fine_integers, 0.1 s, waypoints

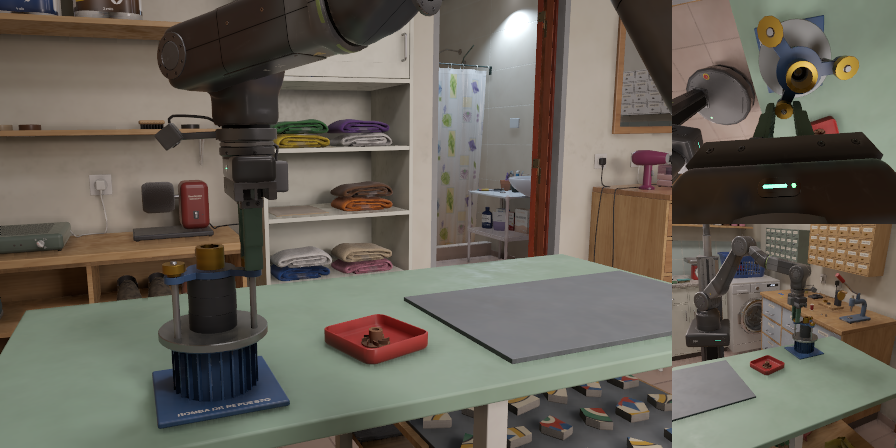R 495 460 175, 0 0 -100, 95 30 0, 25. Camera -165 350 318, 99 1 -16, 1 -100 -1
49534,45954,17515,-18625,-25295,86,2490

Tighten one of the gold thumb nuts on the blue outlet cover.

49532,46055,17559,-18597,-25288,57,1803
